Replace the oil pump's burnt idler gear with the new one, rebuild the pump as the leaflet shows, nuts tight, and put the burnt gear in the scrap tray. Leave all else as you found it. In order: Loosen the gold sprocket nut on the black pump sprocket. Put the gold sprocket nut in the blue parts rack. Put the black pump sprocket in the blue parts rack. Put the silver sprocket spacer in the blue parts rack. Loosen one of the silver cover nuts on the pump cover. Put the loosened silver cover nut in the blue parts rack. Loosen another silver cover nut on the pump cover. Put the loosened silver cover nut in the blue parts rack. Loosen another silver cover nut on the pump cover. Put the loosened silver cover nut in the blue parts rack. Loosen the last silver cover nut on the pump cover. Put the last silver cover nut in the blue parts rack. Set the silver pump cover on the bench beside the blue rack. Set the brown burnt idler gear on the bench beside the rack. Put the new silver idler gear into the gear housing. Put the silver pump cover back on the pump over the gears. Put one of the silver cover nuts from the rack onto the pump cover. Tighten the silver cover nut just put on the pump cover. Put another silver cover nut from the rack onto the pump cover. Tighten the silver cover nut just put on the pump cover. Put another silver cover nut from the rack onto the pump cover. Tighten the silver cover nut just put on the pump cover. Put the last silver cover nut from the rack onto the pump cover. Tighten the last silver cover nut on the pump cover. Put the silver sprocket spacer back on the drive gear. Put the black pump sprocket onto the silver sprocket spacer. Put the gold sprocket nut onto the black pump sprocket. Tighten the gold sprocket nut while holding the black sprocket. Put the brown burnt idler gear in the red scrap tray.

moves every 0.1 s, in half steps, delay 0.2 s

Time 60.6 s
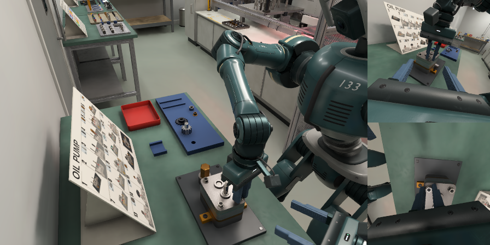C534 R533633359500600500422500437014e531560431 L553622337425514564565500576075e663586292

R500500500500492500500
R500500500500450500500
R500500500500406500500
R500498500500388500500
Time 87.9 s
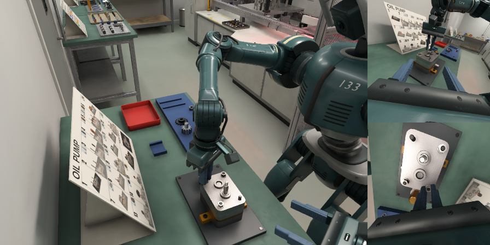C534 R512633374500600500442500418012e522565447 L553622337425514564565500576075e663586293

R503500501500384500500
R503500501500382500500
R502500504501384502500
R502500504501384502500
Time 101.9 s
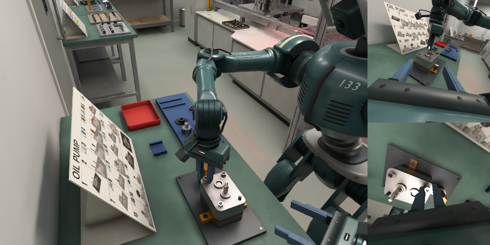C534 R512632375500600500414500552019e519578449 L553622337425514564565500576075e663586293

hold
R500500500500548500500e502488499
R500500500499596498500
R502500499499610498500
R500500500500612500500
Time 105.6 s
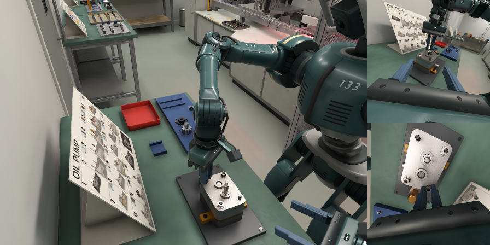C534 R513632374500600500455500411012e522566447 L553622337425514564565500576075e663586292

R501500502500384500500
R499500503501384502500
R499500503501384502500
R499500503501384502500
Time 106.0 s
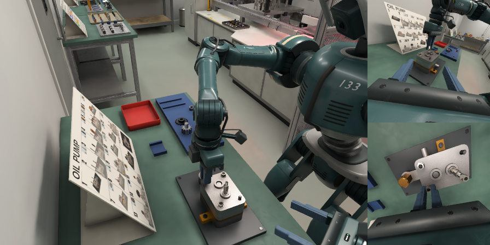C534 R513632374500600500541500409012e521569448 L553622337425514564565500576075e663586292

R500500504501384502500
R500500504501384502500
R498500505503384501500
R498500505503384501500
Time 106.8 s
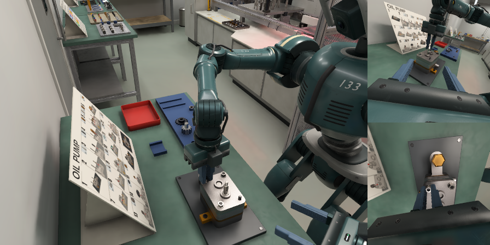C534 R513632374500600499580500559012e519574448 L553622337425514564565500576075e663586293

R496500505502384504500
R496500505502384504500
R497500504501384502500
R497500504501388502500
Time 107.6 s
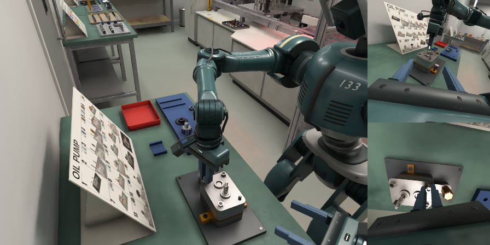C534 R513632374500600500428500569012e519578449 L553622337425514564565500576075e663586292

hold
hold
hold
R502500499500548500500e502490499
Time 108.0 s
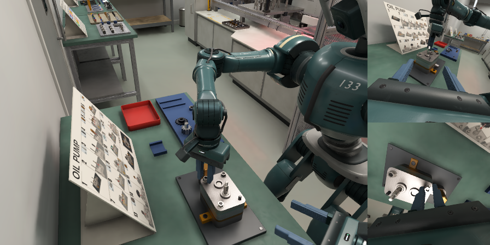C534 R512632374500600500414500552019e519578449 L553622337425514564565500576075e663586293

R502500499500596500500
R500500500500610500500
R500500500500612500500
R500500500499612498500
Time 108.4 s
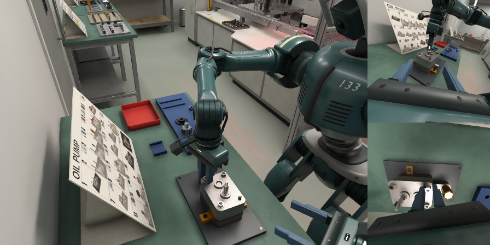C534 R513632374500600500457500590019e519576449 L553622337425514564565500576075e663586293

R500500500499612498500
R500500500500612500500
R500500500500612500500e502486499
R500500500499610498500
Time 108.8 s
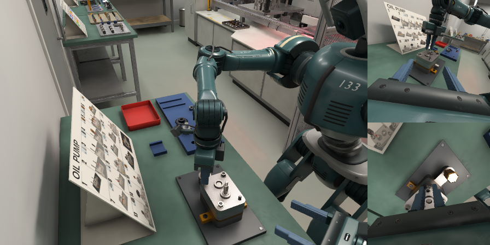C534 R513632375500600500530500595019e519576449 L553622337425514564565500576075e663586293

R500500500499612498500
R500500500500614500500
R499498498500612500500
R500500500500612500500
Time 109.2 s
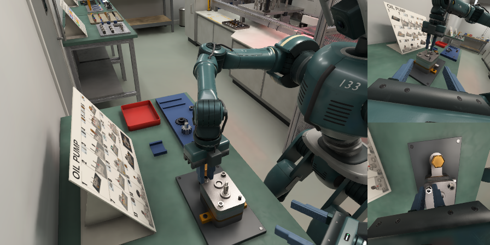C534 R513632374500600500596500529019e520573448 L553622337425514564565500576075e663586292

R500500500500612500500e504484498
R500500500499612498500
R500500500499612498500
R500500500500612500500
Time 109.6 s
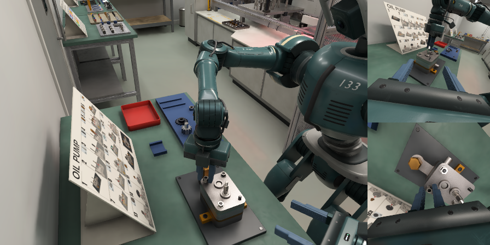C534 R513632374500600500589500455019e520571448 L553622337425514564565500576075e663586292

R500500500500612500500
R500498500500612500500
R500500500499612498500e505482497
R502500499499610498500
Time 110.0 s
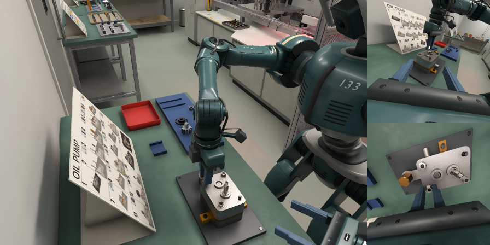C534 R513632374500600500524500403019e521569448 L553622337425514564565500576075e663586292

R502500499500610500500
R500500500500610500500
R500500500499606498500
R500500500499570498500
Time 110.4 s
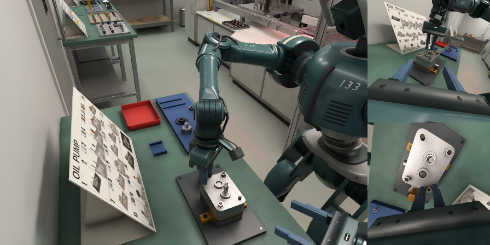C534 R513632374500600500442500418019e522565447 L553622337425514564565500576075e663586292

R500500500500532500487
hold
R500500500500502500500
hold
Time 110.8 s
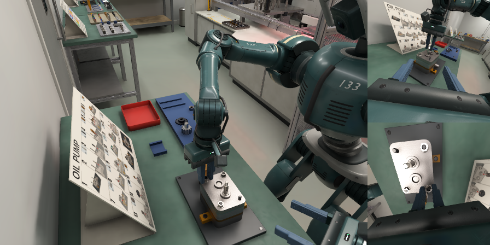C534 R513632374500600500413500452014e522563447 L553622337425514564565500576075e663586293

R500500500500492500500
R500500500500450500500
R500500500501406502500
R500500500501388502500
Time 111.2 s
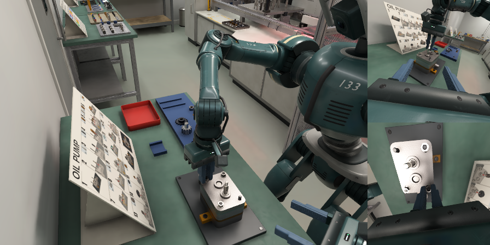C534 R513632374500600500416500445013e522563447 L553622337425514564565500576075e663586293

R500500500501384502500
R501500502501384502500
R501500502501384502500
R499500503501386502500
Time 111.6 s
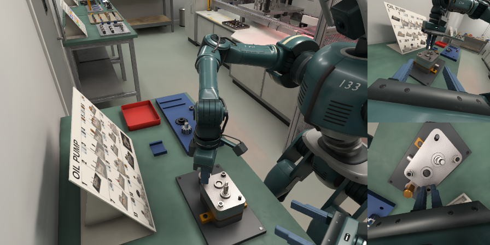C534 R513632374500600500487500401012e521567448 L553622337425514564565500576075e663586293

R499500503501384502500
R499500503503384501500
R499500503503384501500
R500500504501386502500
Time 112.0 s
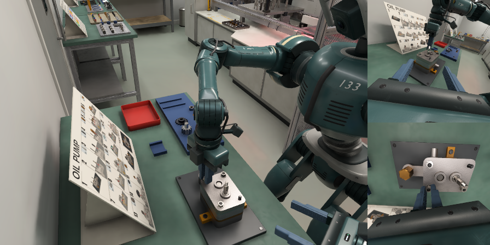C534 R513632374500600499569500428012e520570448 L553622337425514564565500576075e663586293

R500500504500384500500
R498500505503384501500
R498500505501386502500
R497500504501384502500
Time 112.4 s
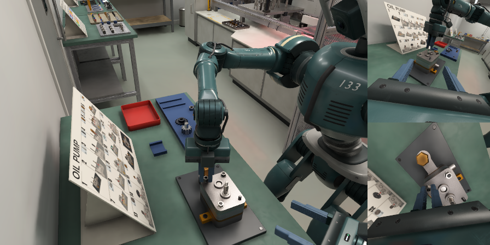C534 R513632374500600499600500508012e520573448 L553622337425514564565500576075e663586293

R497500504501384502500
R497500504501384502500
R497500504502384504500e500500500
R497500504502384504500
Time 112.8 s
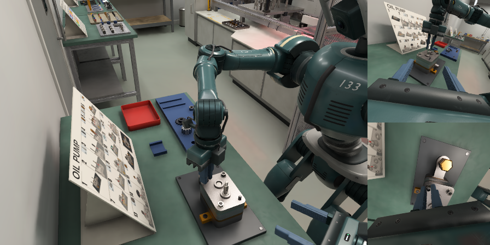C534 R513632374500600499556500583012e519575449 L553622337425514564565500576075e663586293

R497500504501386502500
R497500504501386502500
R497500504501384502500
R497500504501384502500
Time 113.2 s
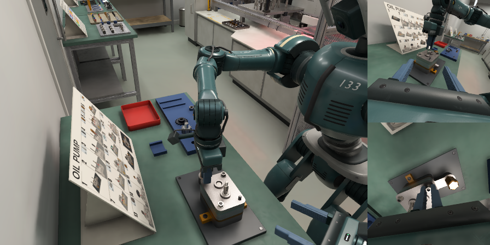C534 R513632374500600499471501596012e519576449 L553622337425514564565500576075e663586292

R496500502501390502500
R496500502501432502500
R496500502501472502500
R499494503
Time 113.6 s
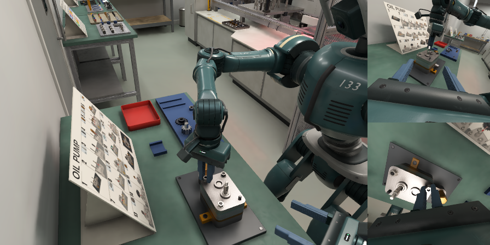C534 R513632374500600500410500543012e519578449 L553622337425514564565500576075e663586292

R499488503
hold
R498496501
hold
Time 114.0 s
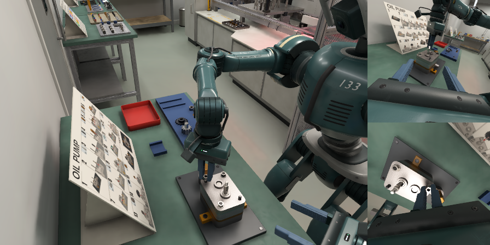C534 R513630374500600500407500537012e519577449 L553622337425514564565500576075e663586292

R500500500
R500496500
R499482503500502500500
R501466511499510498500
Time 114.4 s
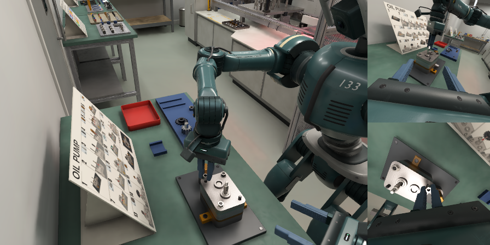C534 R513630374500600500407500538012e519577449 L553622337425514564565500576075e663586292

R505460538499538498500
R508466569500570500500
R510478588500590500500e489476588
R511488599501602497500e494478597
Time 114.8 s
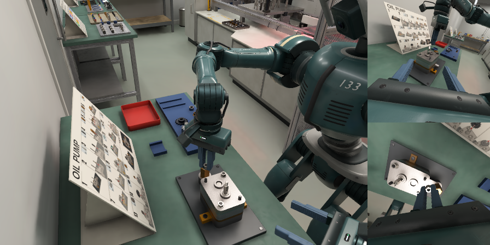C534 R513623380500600500417500556012e518574453 L553622337425514564565500576075e663586292

R513496602501606497500e499486598
R511500603501606497500e506492602
R512504605501606497500e513496602
R512508605500606500500e521498600
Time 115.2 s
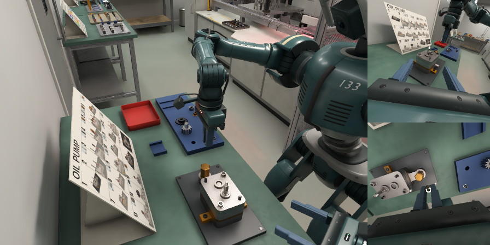C534 R517621405500600499490501600012e517569480 L553622337425514564565500576075e663586292

R511512603500606500500e528502601
R510518606501606497500e535508602
R510528606501606497500e543514599
R511542603500604500500
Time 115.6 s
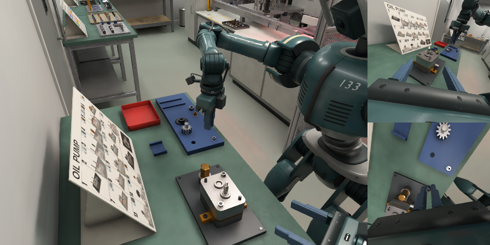C534 R519623425500600499558501582012e521569497 L553622337425514564565500576075e663586292

R511564594500596500500
R509582582502582499500
R505580550502550499500
R503570521500522500500
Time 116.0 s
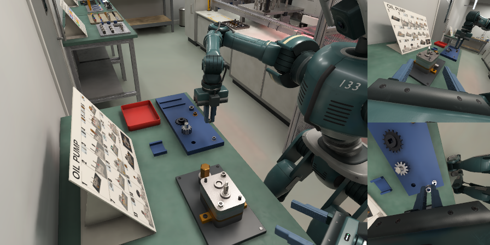C534 R522635447500600499598500520012e532575519 L553622337425514564565500576075e663586292

R501550506
R501530502
R500518500
R500512500
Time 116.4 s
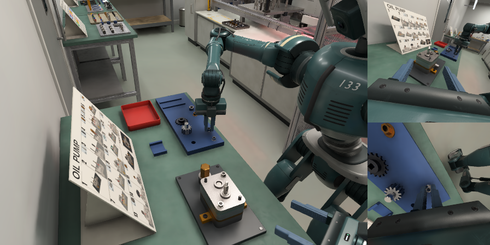C534 R523648451500600500600500503012e536581524 L553622337425514564565500576075e663586293

R500506500
R500502500500502500510
R500502500500502500508
hold
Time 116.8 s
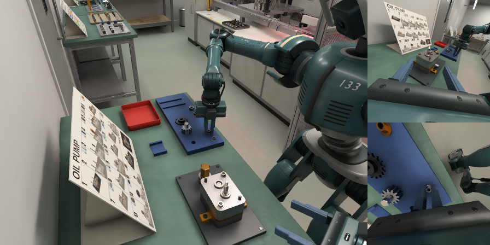C534 R523650451500600500600500503012e536582524 L553622337425514564565500576075e663586293

hold
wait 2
R499474498
R500446496500502500500e501476497
R500416479500512500500
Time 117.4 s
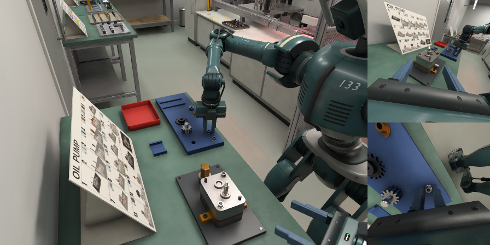C534 R523650451500600500600500502020e536582524 L553622337425514564565500576075e663586292

R500396459500526500500
R499402432499544498500
R499414407499562498500
R499432386499574498500e449442391
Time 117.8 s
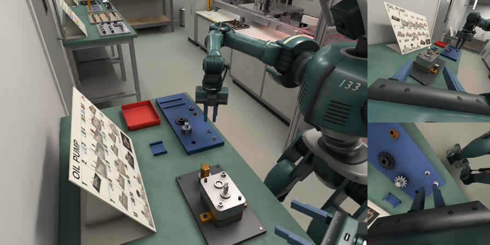C534 R523631445500600500599500488020e534576521 L553622337425514564565500576075e663586293

R501450376497580499500e458444382
R500466375497582499500e469454378
R499476373499584498500
R499484370499586498500
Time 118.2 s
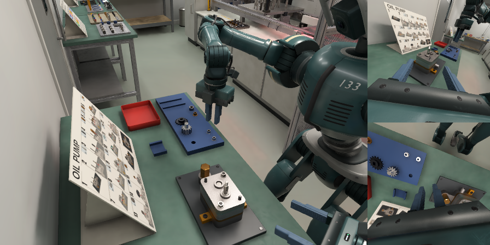C534 R522616417500600500571500430020e522561491 L553622337425514564565500576075e663586292

R499490370498588501500
R499496370498588501500
R498500368497588499500
R498508368497588499500
